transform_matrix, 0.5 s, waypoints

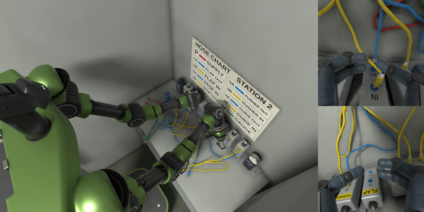R 631 -132 153, 0 0 -100, 17 99 0, 23, tips 0 -21 130, 12 19 130, -12 19 131. L 669 180 73, 14 1 -99, -1 100 1, 16, tips 0 18 130, 12 -16 131, -12 -15 131. Base. Camera 212 -380 1277, 22 48 -85, 83 -54 -10
right matrix: -0.985 0.171 0.002 0.631 0.171 0.985 0.000 -0.132 -0.002 0.001 -1.000 0.153; gripper: 0.023; thumb: 0.000 -0.021 0.130; index: 0.012 0.019 0.130; middle: -0.012 0.019 0.131
left matrix: -0.990 -0.005 0.139 0.669 -0.004 1.000 0.008 0.180 -0.139 0.007 -0.990 0.073; gripper: 0.016; thumb: 0.000 0.018 0.130; index: 0.012 -0.016 0.131; middle: -0.012 -0.015 0.131
base: 0.000 0.000 0.000

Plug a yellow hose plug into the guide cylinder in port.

right matrix: -0.985 0.171 0.002 0.632 0.171 0.985 0.000 -0.132 -0.002 0.001 -1.000 0.153; thumb: 0.000 -0.021 0.129
left matrix: -0.990 -0.001 0.140 0.673 0.000 1.000 0.006 0.175 -0.140 0.006 -0.990 0.071; thumb: 0.000 0.017 0.130; index: 0.012 -0.017 0.130; middle: -0.012 -0.016 0.130
